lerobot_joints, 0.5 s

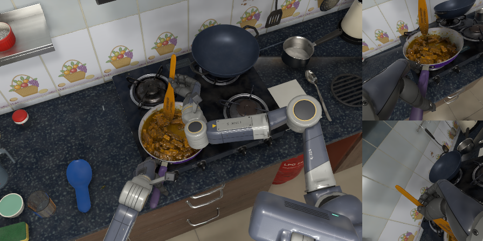R joints 8 105 -103 81 26 -80 -165, 686 -2 380, 90 43 -8, 41 -89 -19, 0, tips 14 38 124, 20 53 125, 4 51 125, -12 49 120, -27 48 109. L joints 62 62 -73 119 60 -76 49, 455 139 189, -4 -37 -93, -99 10 0, 93, tips 15 7 124, 24 -101 125, 6 -101 125, -10 -40 66, -21 -39 59. Torso joints 602. Base. Camera -46 237 1351, 50 -18 -85, -37 -93 -2
{"right_j1.pos": 8.0, "right_j2.pos": 105.2, "right_j3.pos": -103.5, "right_j4.pos": 80.9, "right_j5.pos": 25.9, "right_j6.pos": -79.7, "right_j7.pos": -165.3, "right_grip.pos": 0, "right_thumb_x.pos": 13.7, "right_thumb_y.pos": 37.6, "right_thumb_z.pos": 124.1, "right_index_x.pos": 20.5, "right_index_y.pos": 53.3, "right_index_z.pos": 125.3, "right_middle_x.pos": 3.6, "right_middle_y.pos": 51.3, "right_middle_z.pos": 125.5, "right_ring_x.pos": -12.3, "right_ring_y.pos": 48.6, "right_ring_z.pos": 120.1, "right_little_x.pos": -27.4, "right_little_y.pos": 47.6, "right_little_z.pos": 108.8, "left_j1.pos": 62.1, "left_j2.pos": 62.1, "left_j3.pos": -73.4, "left_j4.pos": 119.0, "left_j5.pos": 60.2, "left_j6.pos": -75.8, "left_j7.pos": 48.7, "left_grip.pos": 97, "left_thumb_x.pos": 15.1, "left_thumb_y.pos": 7.4, "left_thumb_z.pos": 124.1, "left_index_x.pos": 24.0, "left_index_y.pos": -101.3, "left_index_z.pos": 125.3, "left_middle_x.pos": 5.9, "left_middle_y.pos": -100.8, "left_middle_z.pos": 125.3, "left_ring_x.pos": -9.7, "left_ring_y.pos": -40.4, "left_ring_z.pos": 66.0, "left_little_x.pos": -21.0, "left_little_y.pos": -38.8, "left_little_z.pos": 59.4, "t1.pos": 602.3, "forward.pos": 0.0, "left.pos": 0.0, "turn_left.pos": 0.0}

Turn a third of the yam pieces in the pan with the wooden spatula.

{"right_j1.pos": 7.9, "right_j2.pos": 105.2, "right_j3.pos": -103.5, "right_j4.pos": 80.9, "right_j5.pos": 26.0, "right_j6.pos": -79.7, "right_j7.pos": -165.2, "right_grip.pos": 0, "right_thumb_x.pos": 15.6, "right_thumb_y.pos": 65.7, "right_thumb_z.pos": 111.1, "right_index_x.pos": 20.2, "right_index_y.pos": 43.9, "right_index_z.pos": 122.1, "right_middle_x.pos": 3.8, "right_middle_y.pos": 45.2, "right_middle_z.pos": 122.5, "right_ring_x.pos": -11.4, "right_ring_y.pos": 44.5, "right_ring_z.pos": 118.3, "right_little_x.pos": -27.5, "right_little_y.pos": 47.6, "right_little_z.pos": 108.8, "left_j1.pos": 62.2, "left_j2.pos": 62.0, "left_j3.pos": -73.4, "left_j4.pos": 119.0, "left_j5.pos": 60.3, "left_j6.pos": -75.8, "left_j7.pos": 48.6, "left_grip.pos": 97, "left_thumb_x.pos": 14.9, "left_thumb_y.pos": 7.8, "left_thumb_z.pos": 124.1, "left_index_x.pos": 23.6, "left_index_y.pos": -101.4, "left_index_z.pos": 125.6, "left_middle_x.pos": 5.9, "left_middle_y.pos": -100.9, "left_middle_z.pos": 125.3, "left_ring_x.pos": -9.8, "left_ring_y.pos": -40.4, "left_ring_z.pos": 66.2, "left_little_x.pos": -20.7, "left_little_y.pos": -38.8, "left_little_z.pos": 59.4, "t1.pos": 602.3, "forward.pos": 0.0, "left.pos": 0.0, "turn_left.pos": 0.0}
